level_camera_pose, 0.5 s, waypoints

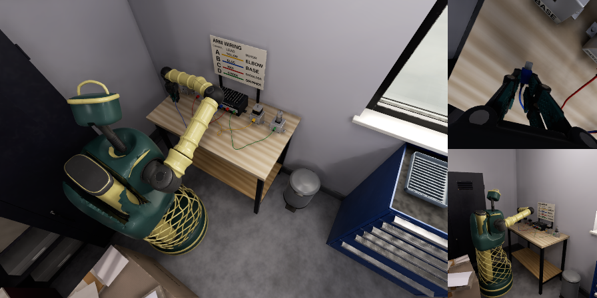R -461 1122 1237, 0 100 -1, 97 0 -23, 17. Base. Camera 1201, -7 83 55, 100 8 0
R385780559500600499597500477017 B500500500

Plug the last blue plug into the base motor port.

R383784576500600500584500445000
